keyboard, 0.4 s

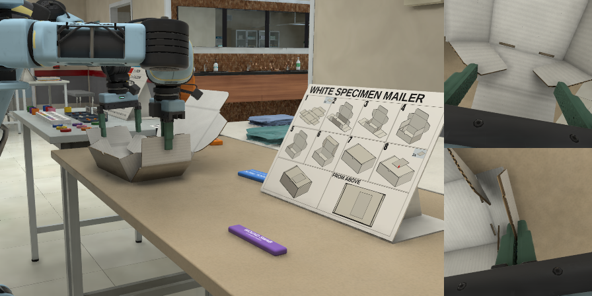R -144 226 1328, -1 100 0, 56 1 -83, 2. L -317 225 1594, 4 100 3, -82 5 -57, 106. Base. Camera 331, 0 17 98, 100 0 0

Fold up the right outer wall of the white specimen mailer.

R> x2 L> a1 f1 w3 x3
